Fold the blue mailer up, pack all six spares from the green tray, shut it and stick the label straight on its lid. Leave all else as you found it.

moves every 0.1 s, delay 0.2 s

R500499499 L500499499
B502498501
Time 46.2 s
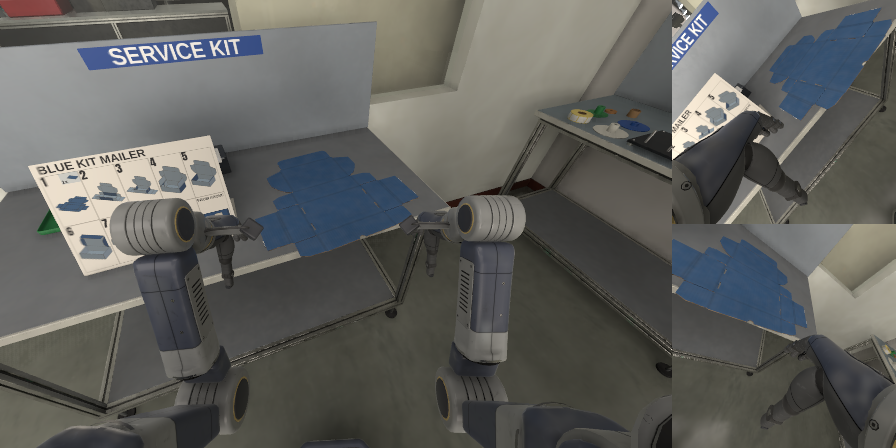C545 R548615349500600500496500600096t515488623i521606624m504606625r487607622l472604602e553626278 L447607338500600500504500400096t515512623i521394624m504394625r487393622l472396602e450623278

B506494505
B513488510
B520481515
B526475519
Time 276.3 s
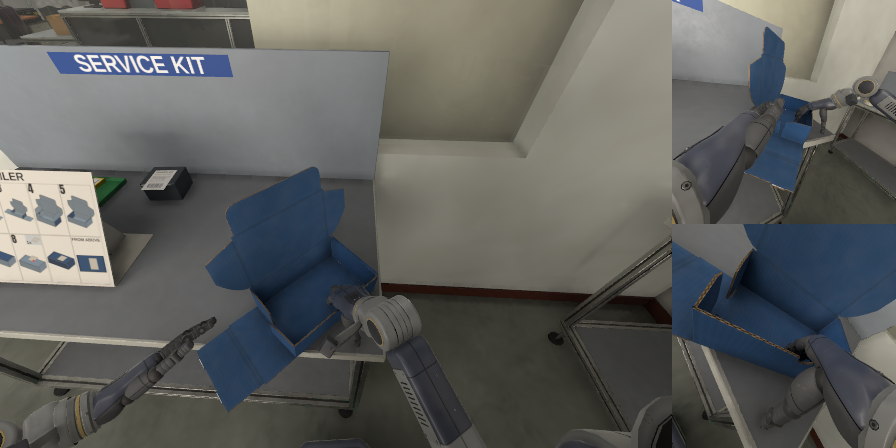C545 R503650325499600504452496587096t515488623i521605624m504607625r487607622l472603603e552633241 L438629285582558499479528406029t555396574i527356597m504347602r483355597l460377585e437623205

L488512496515501506500
Rm500500502 L489514496515501506500e500498498
L489516496515501506500e497495493
L490517495515501507500e498497496
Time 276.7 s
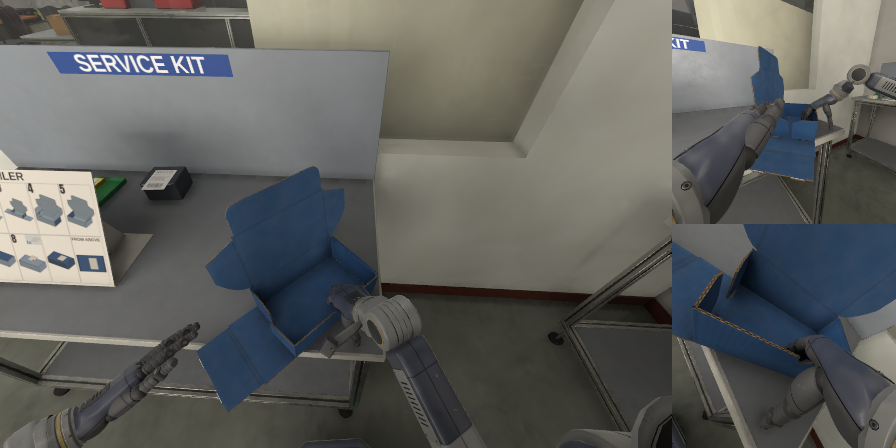C545 R503650325499600504452496587096t515488623i521605624m504607625r487607622l472603603e552633241 L431633284576563514475548416029t555396574i527356597m504347602r483355597l460377585e437622204

L491517496516501507500e498498497
L491518496516500506500e495497496
L491520496515500506500e491496495
L492525496515501507500e490497498
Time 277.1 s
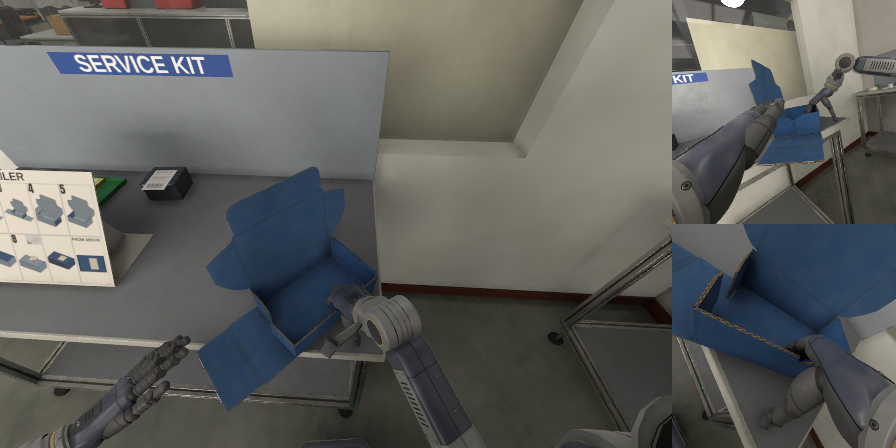C545 R503650325499600504452495587096t515488623i521605624m504607625r487607622l472603603e552633241 L426641282570565529469564430029t555396574i527356597m504347602r483355597l460377585e436621202

L493530496515501507500e493502505
L496533498514501506500e490502506
L497533500513500505500e488502506
L498529499510500505500e491503508
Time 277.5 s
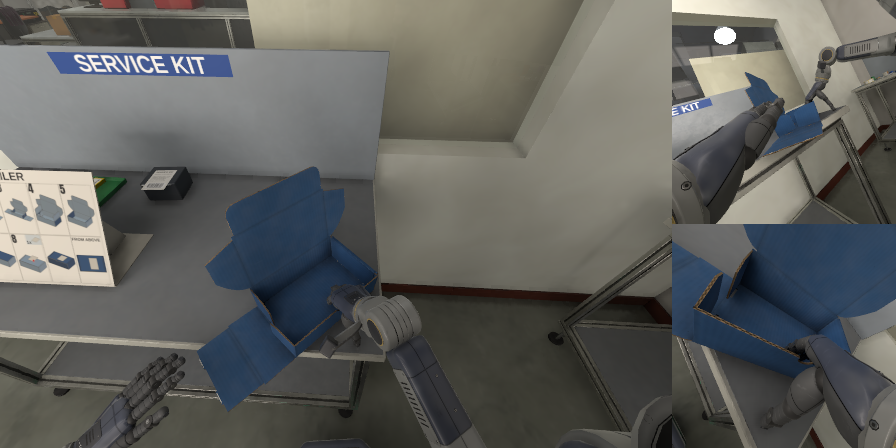C545 R503650325499600504452495587096t515488623i521605624m504607625r487607622l472603603e552633241 L422652280564563544462576447029t555396574i527356597m504347602r483355597l460377585e433620202

L500522499507500504500
Rm500500501 L501512500504500502500
L501504501
hold
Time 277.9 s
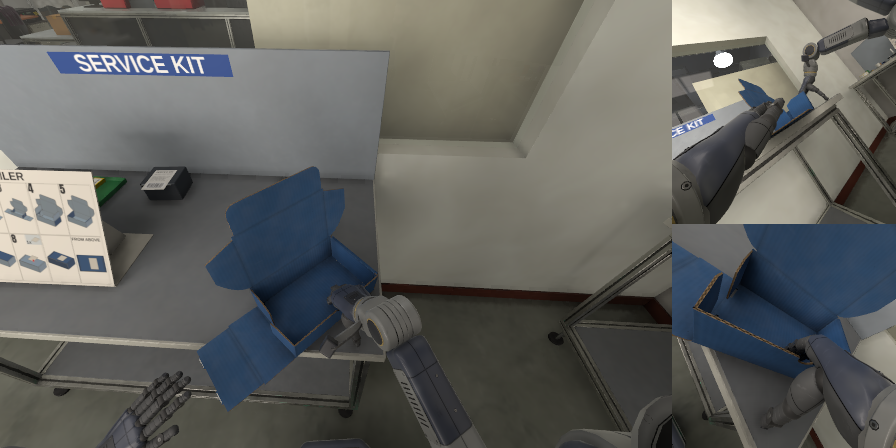C545 R503650325499600504452495587096t515488623i521605624m504606626r487607622l472603603e553633241 L421664280561559554457581460029t555396574i527356597m504347602r483355597l460377585e429622205

hold
hold
Lt506504502i499503503m500501501
Rm501500501 Lt521524515i498512512m500509508r500504504l500500501
Lt519553533i496522519m500520516r502513512l502503505
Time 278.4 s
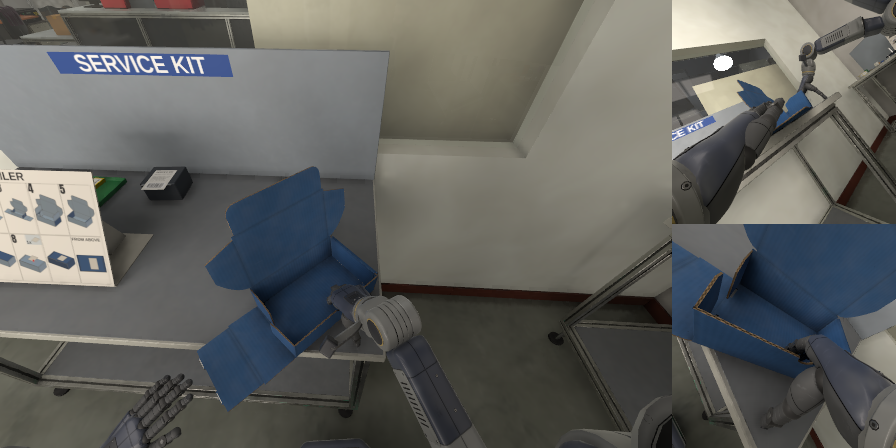C545 R503650325499600504452495587096t515488623i521605624m504607625r487607622l472603603e552633241 L422665280560558554456581461030t555396574i527356597m504347602r483355597l460377585e429622206

Lt492580545i495530521m500534519r503520517l506508509
Lt447590535i497521513m500531514r504525516l509514514
Rm500499501 Lt443565517i498516508m500522508r503517510l509514512
Lt464535501m500513502r502518507
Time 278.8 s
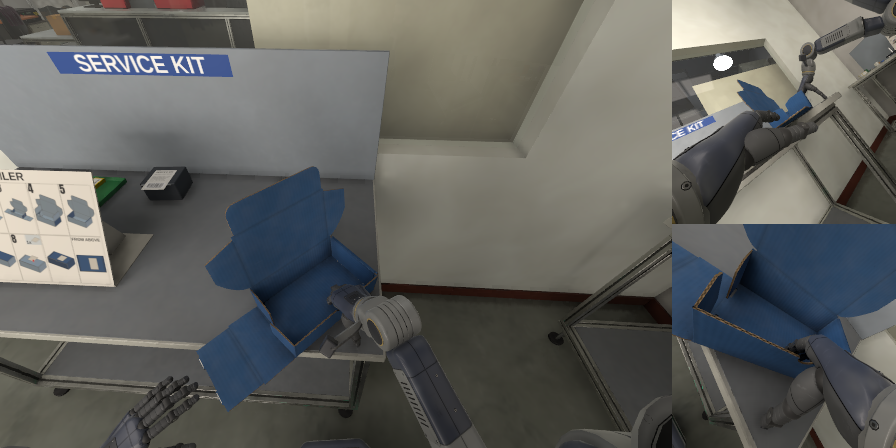C545 R503650325499600504452496587096t515488623i521605624m504607625r487607622l472603603e552633241 L421665280560558554456581461067t568461616i522383619m504375621r485371612l464383592e429622206

Lt487514497r501511504l503505504
Lt493505498
hold
Lt497500500
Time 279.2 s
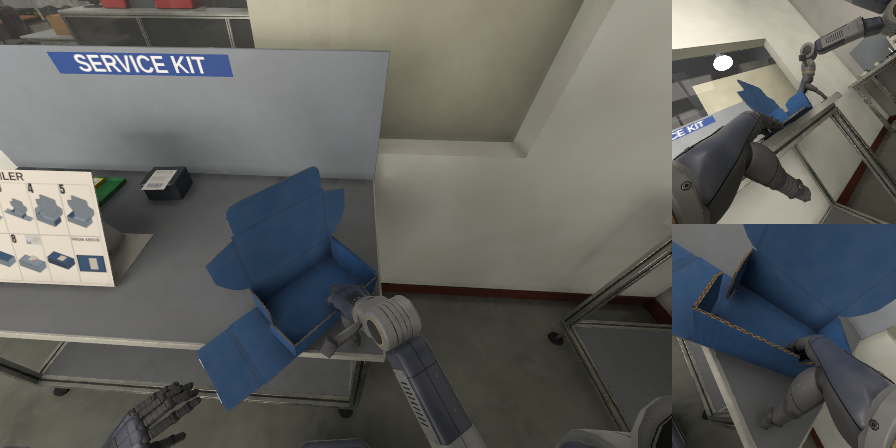C545 R503650325499600504452496587096t515488623i521605624m504607625r487607622l472603603e552633241 L422665280560558554456581461096t520511623i521394624m504393625r488392621l471395602e429622206

hold
Rt500500499m501499502
hold
hold
Rt500500501m500499502
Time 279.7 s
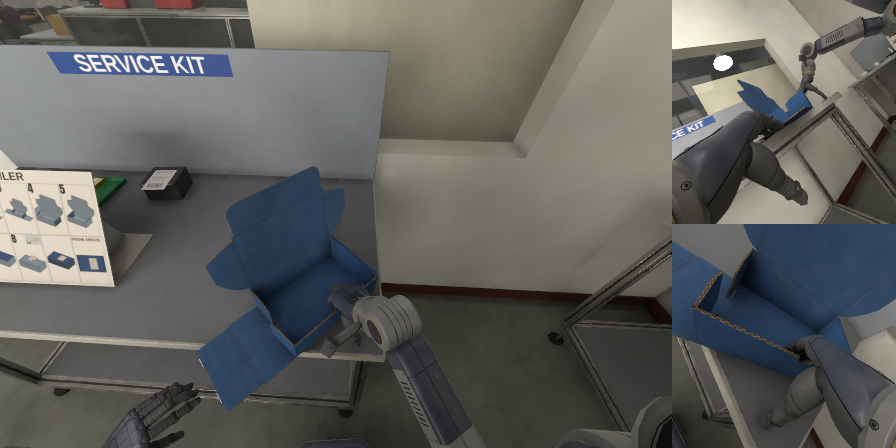C545 R503650325499600504452496587096t515488623i521605624m504607625r487607622l472603603e552633241 L422665280560558554456581461096t515512623i521394624m504394625r488393621l472396602e429622206

hold
Rt500500501m500499502
hold
hold
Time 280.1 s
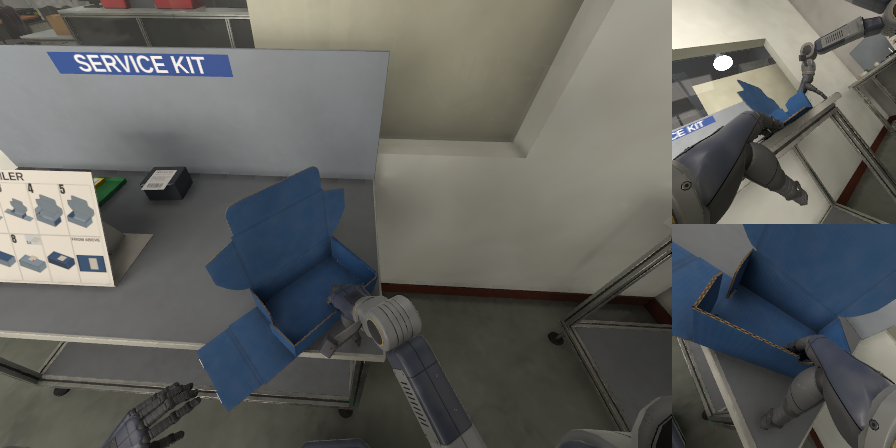C545 R503650325499600504452495587096t515488623i521605624m504606625r487607622l472603603e552633241 L422665280560558554456581461096t515512623i521394624m504394625r488393621l472396602e429622206

L504503505t500497501i500503501m500505501r500504500l500502501
L508506509499500501500t500491501i500509501m500510500r500509500l500506503
L513507513t500489501i500511501m499511500r500511500l500508504
Rt500499500 L516506516t500490502i500504501m500503500r500507500l500505503
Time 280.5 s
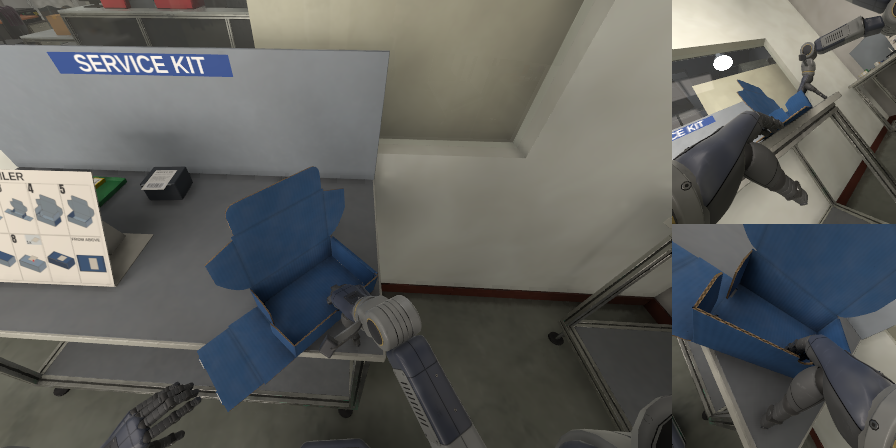C545 R503650325499600504452495587096t515488623i521605624m504606625r487607622l472603603e552633241 L422665280560558554456581461096t515512623i521395624m505395625r488394622l472397603e430622206

L518503518t499498500i500501500m500503500r500502500l500497499
L519498518t500496500i500502500r500504500l500502501
L517492515t500483500i500510500m500506500r500503500l500504502
L513485511t501467498i500517501m500509500
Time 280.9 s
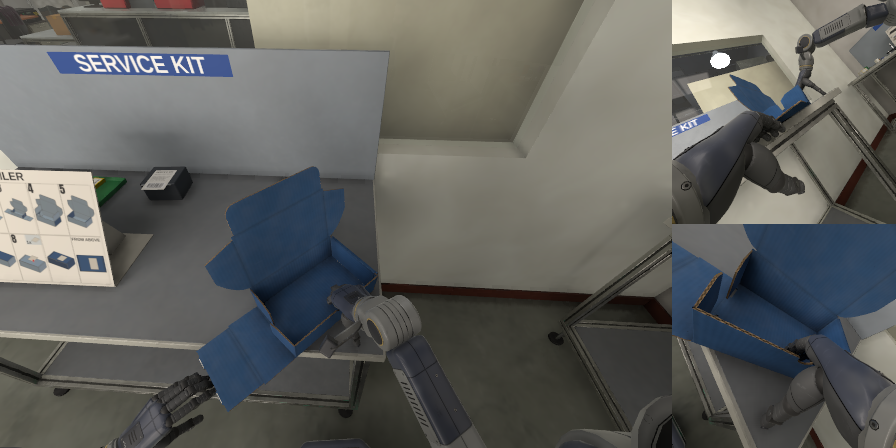C545 R503650325499600504452495587096t515488623i521605624m504606625r487607622l472603603e552633241 L429668287560559554456581461082t515500625i521403626m504403625r488404622l472402606e433624208

L509478508t502462494i500521499m500512499e503495491
L506474506t500514499i500495499m500498500e501494489
L506473505t499528501i500487499m500493501
L507474506500500499500m500490500
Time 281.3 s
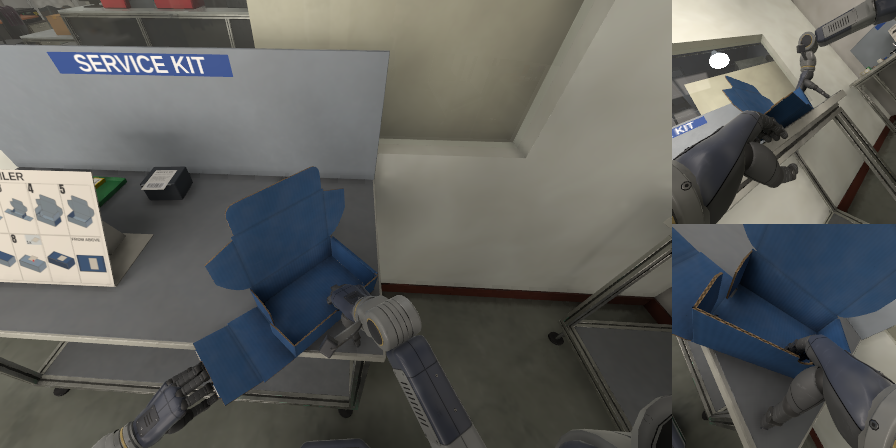C545 R503650325499600504452495587096t515488623i521605624m504606625r487607622l472603603e552633241 L434661292560559554456581461037t516470624i521421626m504414625r488407622l472406608e436624206

L509474508m500494500
L510473510501500499500
L511474511
L512476511m499498500e500498496
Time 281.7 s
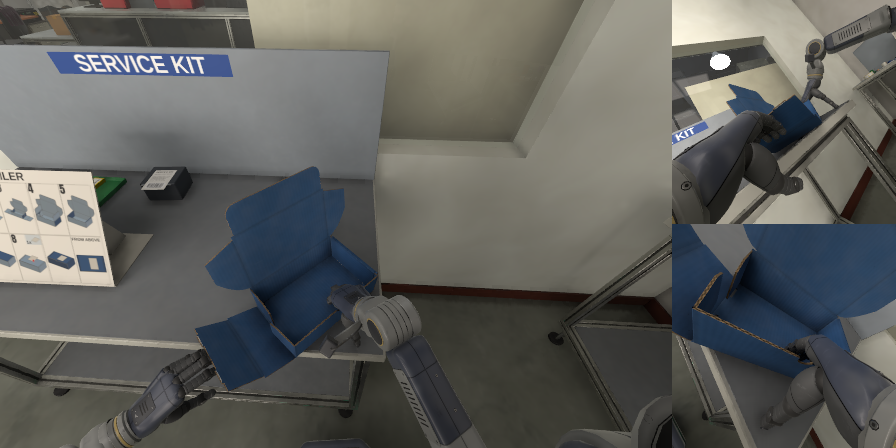C545 R503650325499600504452495587096t515488623i521605624m504606625r487607622l472603603e552633241 L438650294560559554456581461074t515497625i521409625m504407625r488407622l472406608e438622203

L514478513e498498497
Rm500500501 L516480515m500499500
L518482517500500500500
L519485518500500501500
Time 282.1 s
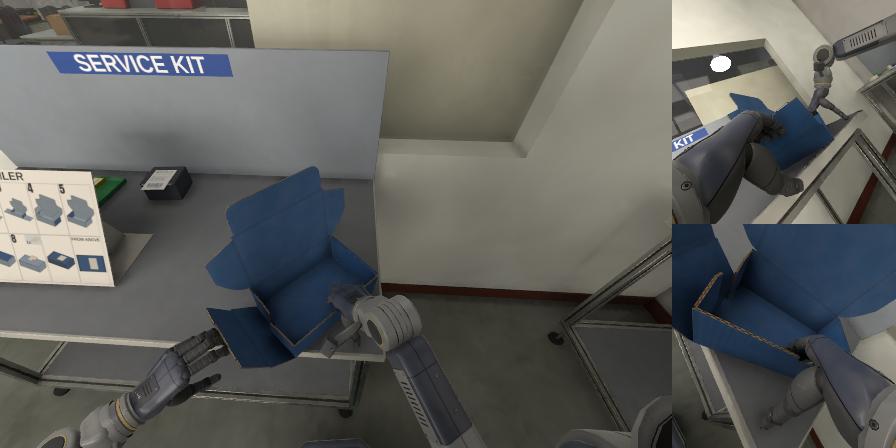C545 R503650325499600504452495587096t515488623i521605624m504606625r487607622l472603603e552633241 L443639299561558554456581461076t515498625i521408625m504406626r488407622l472406608e438621201

L519488518499500502500m500500499
L519490518498500502500
L520493519498500502500
L521495519497500503500i501500500m500501500r500501500
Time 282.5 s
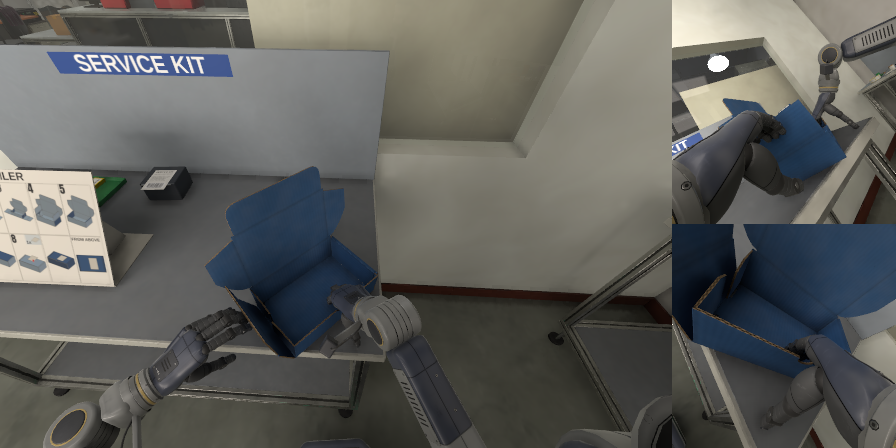C545 R503650325499600504452495587096t515488623i521605624m504607625r487607622l472603603e552633241 L451632306560560553455580461075t515498625i521409625m504407625r488407622l472406608e438622203

L520497518497500504500t500499500i500499500m500502501
L518499517496500505500i500499500m500501501r500501500l500501500
L515501515496500504500t500495500i500502500m500501500e493504509
L512502512497499504500t500499500i500499500
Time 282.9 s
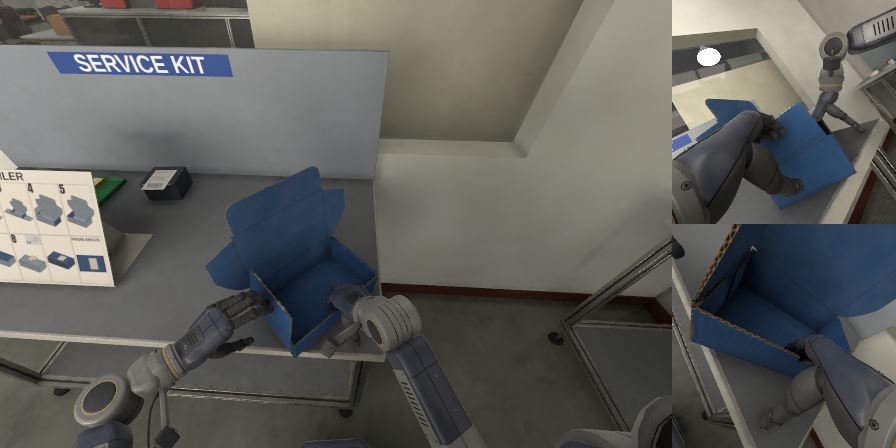C545 R503650325499600504452496587096t515488623i521605624m504607625r487607622l472603603e552633241 L460629313557565550451576457074t515498625i521410626m504408625r488408621l472406608e437624207

L507503507
L503502503499500501500t500502500m500498501
Rt501500500m501499502 Lm500497501
hold
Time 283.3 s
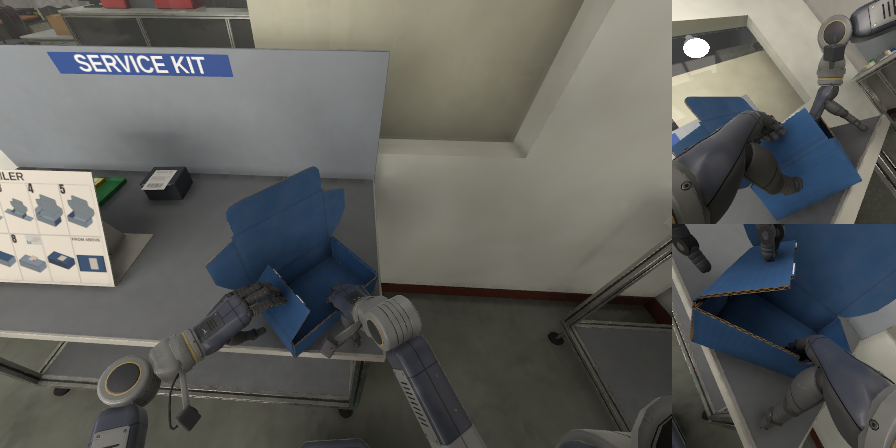C545 R503650325499600504452496587096t515488623i521605624m504607625r487607622l472603603e552633241 L465630318553570548448572454071t515496625i521410626m504411625r488408622l472407608e435625210

hold
L501501502i500501500m500499500r500501500l501502501
Rt499500500 L501502503498500502500
L502503504497500503500i500499500m500500501r500502500l500501501
Rm500499501 L503504504496500504500t500494500i500502500m500502500
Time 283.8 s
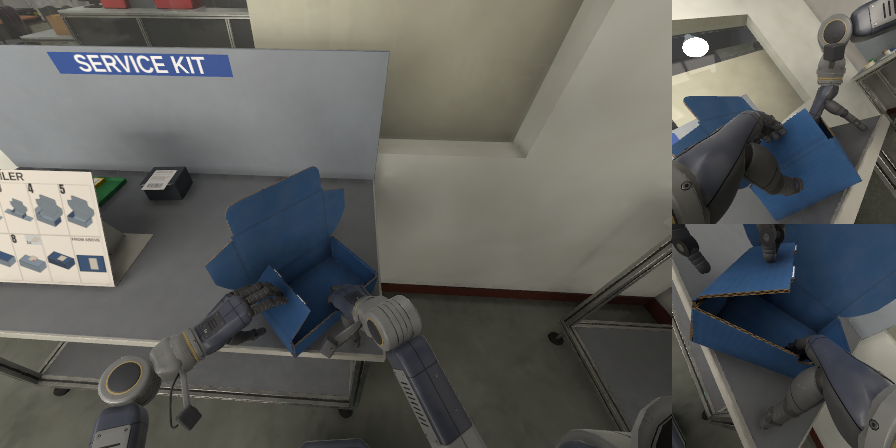C545 R503650325499600504452495587096t516488623i521605624m504607625r487607622l472603603e552633241 L465630318553570548448572454072t515497625i521409626m504410625r488408621l472408608e435626211

L504504505496500505500t501487500i500505500m500504500r500503500l500502501
L504504505495500505500t501477499i500511500m500507499
L504505504494500506500t502469495i500517499m500511499
L503505503494500506500t499506500i500501500m500504501r500504500l500502500
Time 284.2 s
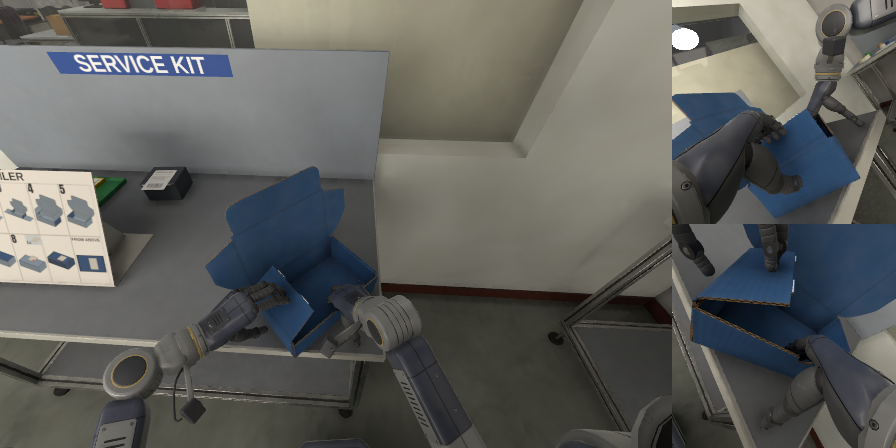C545 R503650325499600504452495587096t515488623i521605624m504607625r487607622l472603603e552633241 L466631319549575544444566451065t515491625i521412626m504411625r488411621l472410609e434626213

L503504504495500506500t499515501l499500500
Rt501500500 L504505505495500506500t499519501
L504506504494500507500t500504500i500501500m500501501r500504500l500505500
L503506503493500508500t500497500i500503500m499502500
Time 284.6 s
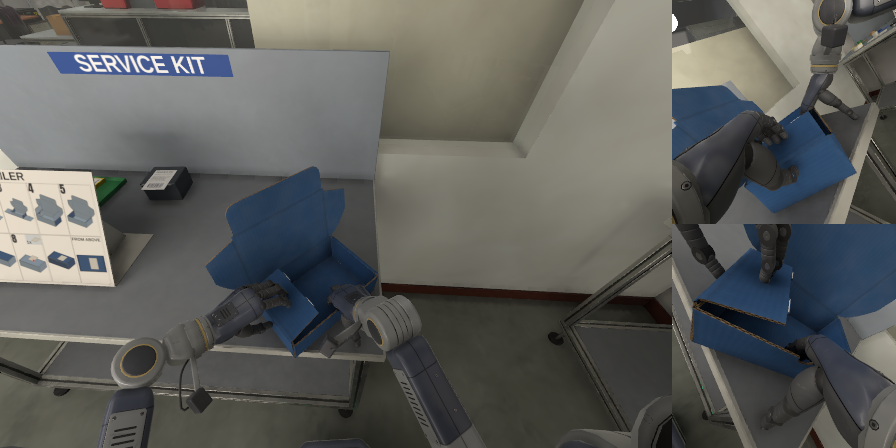C545 R503650325499600504452496587096t515488623i521605624m504607625r487607622l472603603e553633241 L467633320542582538438557446052t515485625i521418626m504418625r488415621l472412609e435628217

L502506503492500508500
Rt500501500 L501506502492500509500i500504500m500501500r500504500l500502500
L501506502492500509500t500496500i500505500r500504500l500504500
L501507502491500509500i500500499
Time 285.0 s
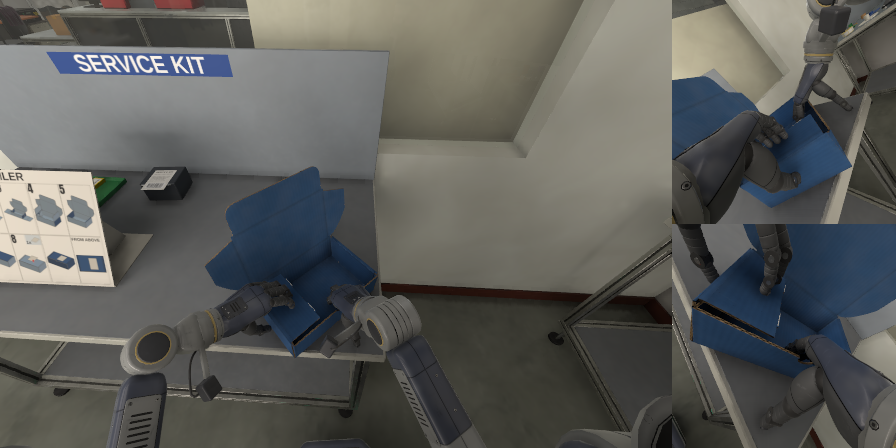C545 R503650325499600504452495587096t515487623i521605624m504607625r487607622l472603603e552633241 L467636321533590529433544441055t515488625i521419626m504418625r488418621l472417609e436630223

Rm500498502 L501507502491500509500t500496500i500499500r500505500l500504500
L501507501492500509500t500496500l500504500
L501507501493500508500t500496500r500505500l500504500
L500506501493500507500t500495500r499500500l500504500
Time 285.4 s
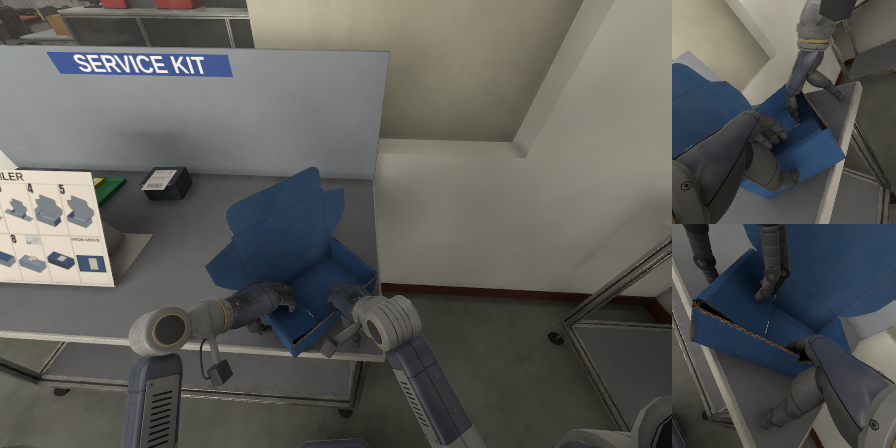C545 R503650325499600504451496587096t515488623i521605624m504607625r487607622l472603603e552633241 L467638321520596518428527436051t515485625i521420625m504418625r488423622l472421609e441632231

L500505500494500506500t500499500m500501500r499500500l500499500
Lt500493498i500505499m500503499r500501500
Lt500493498r500501500l500498500
Lm500503500l501500500
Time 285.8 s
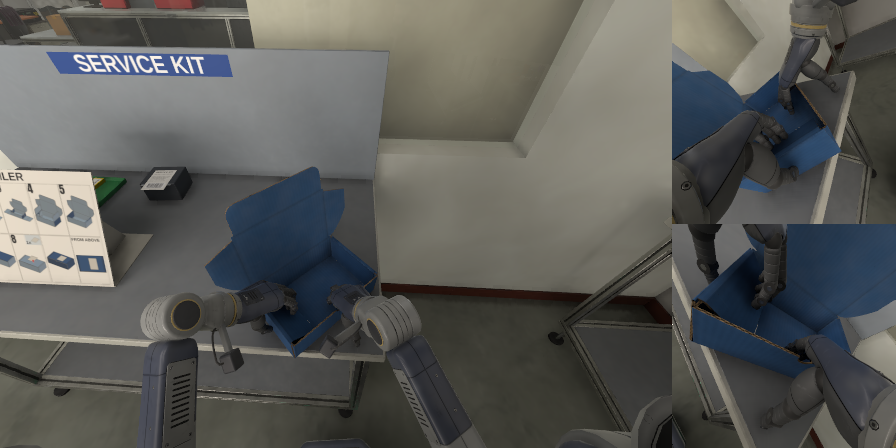C545 R503650325498600504451495587096t515488623i521605624m504606625r487607622l472603603e552633241 L467640320510599509426513434046t515480625i521419626m504419626r487424621l472425609e445633237

Li500504500r500501500l500501500
Lm500503500
Lt500496500l500501500
hold
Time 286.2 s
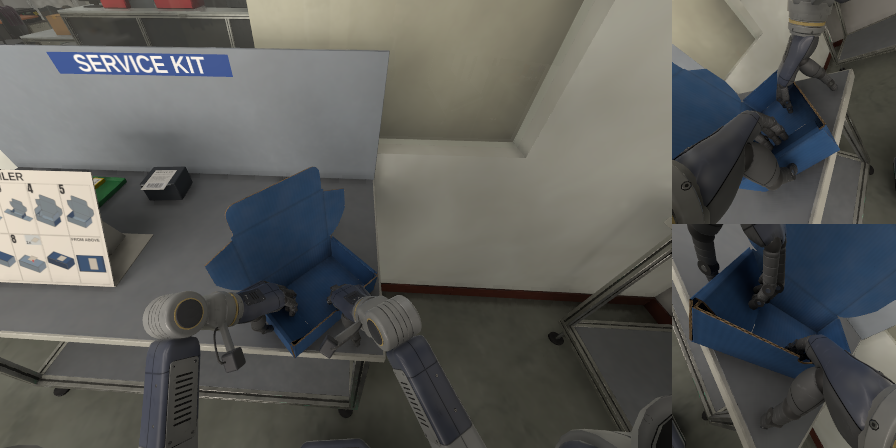C545 R503650325498600504451495587096t515488623i521605624m504606625r487607622l472603603e552633241 L467640320509599508426512434040t515476624i521422625m504421625r487425621l473424609e445633237

Lt500495500r500501500l500501500
Li500503500l500501500
Lm500503500l500501500
Lt501493499i500505500l500501500
Rm499499501 Lt501492498m500504499r500501500l500501500
Lt501490498i500506499m500504499l500501500
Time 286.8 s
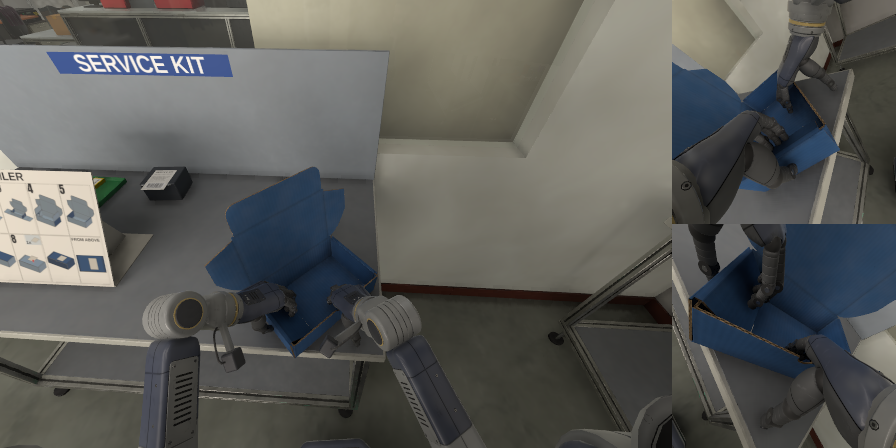C545 R503650325498600504451495587096t515488623i521605624m504606625r487607622l472603603e552633241 L467640320509599508426512434039t515476624i521423625m504422625r487426621l472425609e446633237

Lt501489497i500506499m500504499r500501500l500502500
Lt501488497i500506499r500501500
Rt500499500 Lt501487497i500506499m500504499r500502500
Rm500499502 Lt501486497i499507499
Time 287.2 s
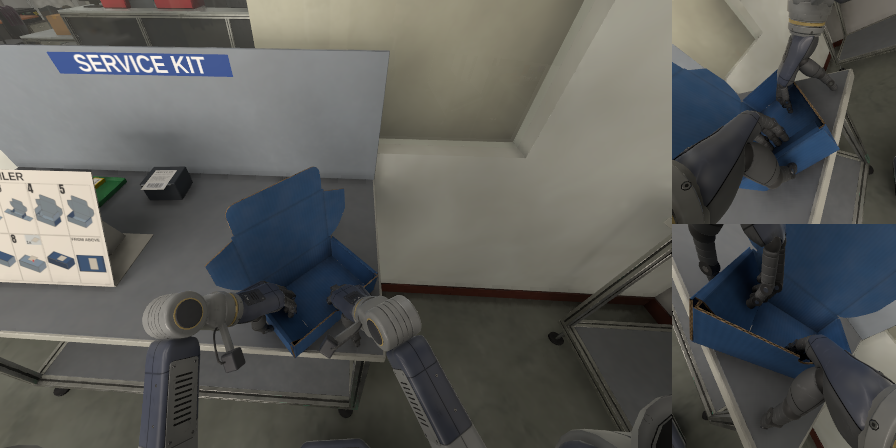C545 R503650325499600504451496587096t515488623i521605624m504607625r487607622l472603603e552633241 L467641320509599508426512434035t515475624i521425625m504425625r487427621l472427609e446633237

Lt501485497i499507499r500502500
Lt501484496i500507499m500503500r500502500
Lt501484496i500508499m500504500r500502500l500501500
Ll500502500
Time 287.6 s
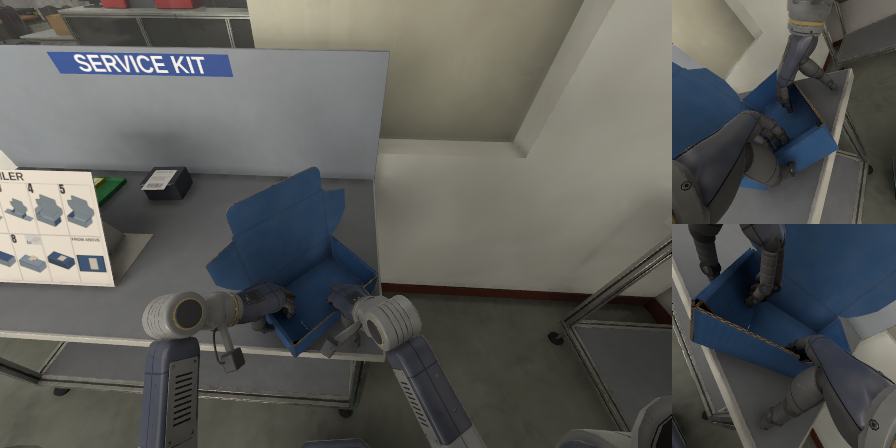C545 R503650325499600504451496587096t515487623i521605624m504606625r487607622l472603603e552633241 L467641320509599508426512434031t515473624i521427625m504427624r487428621l472428609e446633237

Lt501489497i500504499m500502499r500502500
Rm501499502 Lt501493499i500501500m500499500
Lt500496499i500499500
Lt500498499
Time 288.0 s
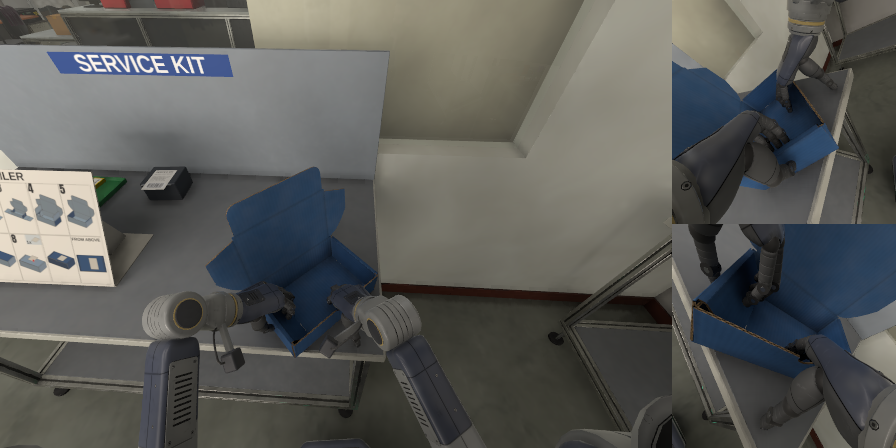C545 R503650325499600504451495587096t515487623i521605624m504606625r487607622l472603603e552633241 L467641320509599508426512434028t515472624i521429625m504429624r487430622l472429609e446633237

Rt500501500 Lt500498499i500499500
Lt500498500m500499501
hold
Lt501494499i500501500
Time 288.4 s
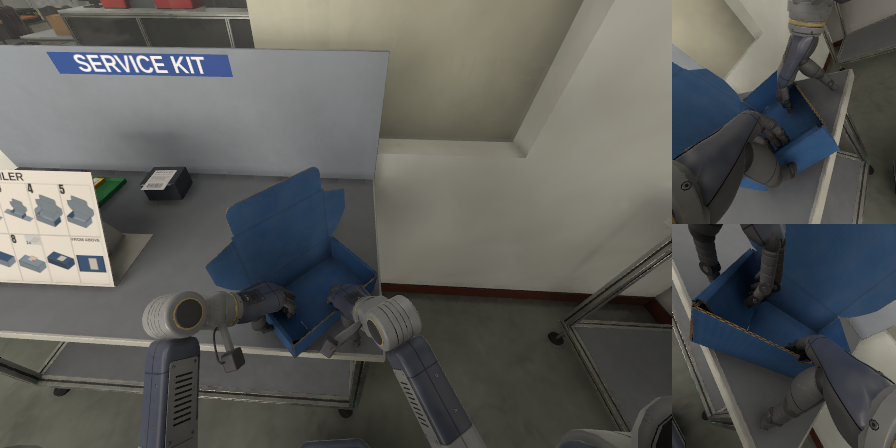C545 R503650325498600504452495587096t515488623i521605624m504606626r487607622l472603603e552633241 L467640320509599508426512434032t515475624i521428625m504427625r487430622l472430609e445633237

Lt501495499m500501500
Rm500499501 Lt501496499r501500500
hold
Lt500497499
Lt500497500
Lt501494499r499500500
Lt501488498i500503500m500502499
L499501500500500499500t502482495i500506499m500503499r500501500
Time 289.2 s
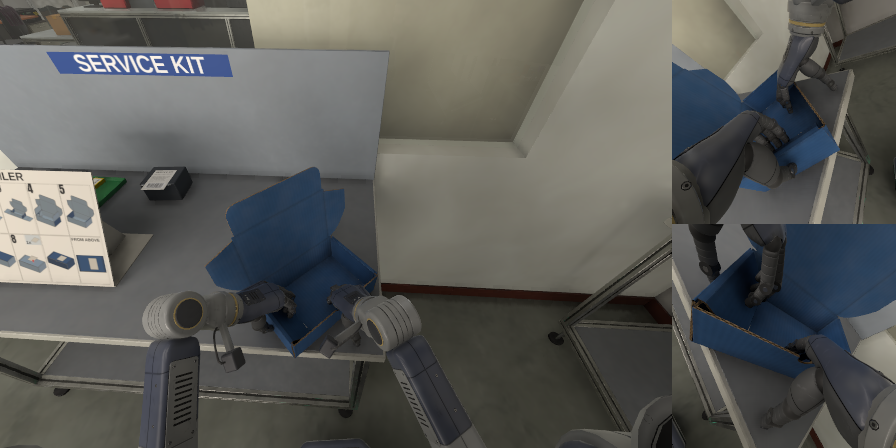C545 R503650325498600504451495587096t515488623i521605624m504606625r487607622l472603603e552633241 L467640320509599509426513434033t515475624i521428625m504427626r488430622l472430609e446633237

L498502499501500499500t503473491i500512497m500506498r500503499
L498501499502500499500t504468487i499516496m500508498r500504499
L499500500t504466484i499518495m500509497r500506499
L501500501501500498500t504469485
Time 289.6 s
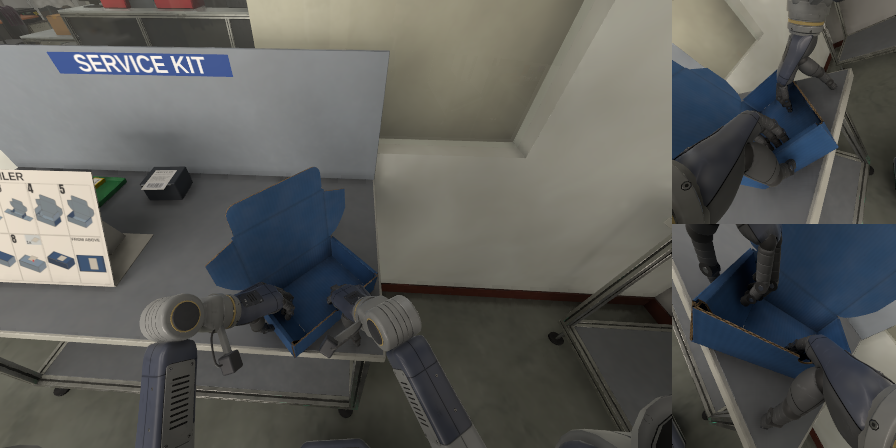C545 R503650325499600504452495587096t515488623i521605624m504606625r487607622l472603603e552633241 L466641319510599509426513434022t516468623i521431624m504430624r487431621l472430609e445633236

L502499500t504469485i500516495m501508498r501504499l500504500
L501500500i500517495
Rm500498502 L501500500t505469485i499518494m501509498r500504499l501504500
L501501499t505469484
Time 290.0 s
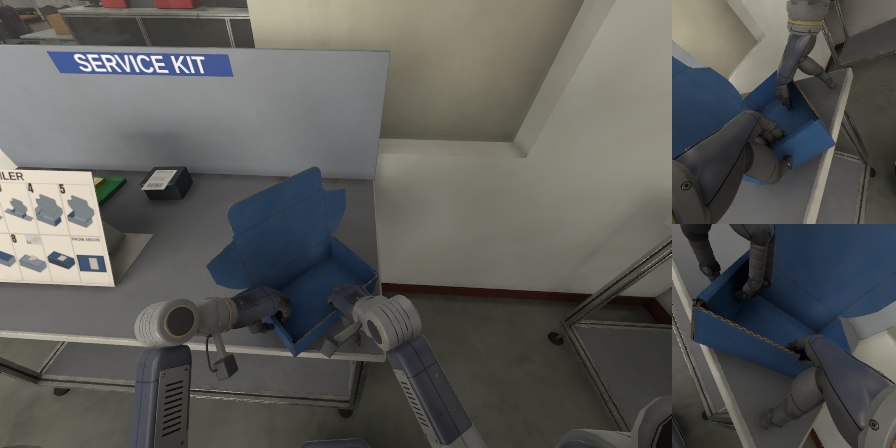C545 R503650325499600504452496587096t515488623i521605624m504607625r487607622l472603603e553633241 L465641319511599510426515434013t515462622i521435624m504434624r488434621l472432609e443633234

Li499518493m500509497
Rm501498502 Lr501505499
L501502500
hold
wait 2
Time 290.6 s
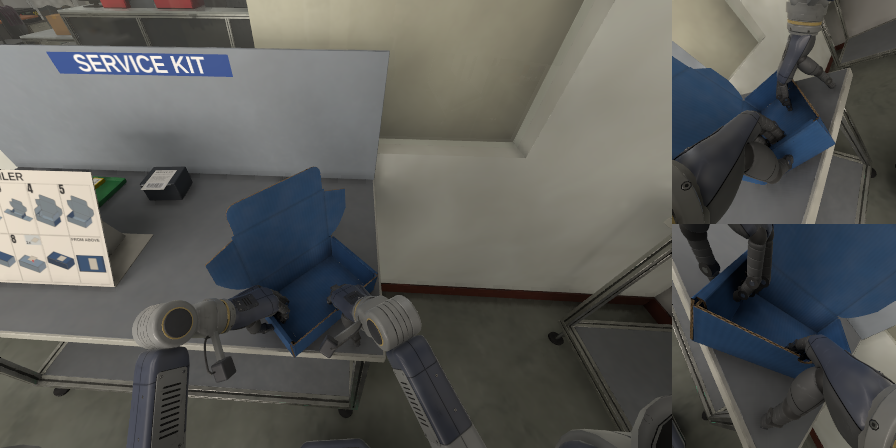C545 R503650325499600504452495587096t515488623i521605624m504607625r487607622l472604603e552633241 L465641318512599511426516434012t515462622i520435624m504434624r488434621l473434609e443633233

hold
Rm500497501
Rl500502499
hold
Rm500497502
hold
Lt505470485r500506498
Rl500499500
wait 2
Rl500499501
Rm501497503
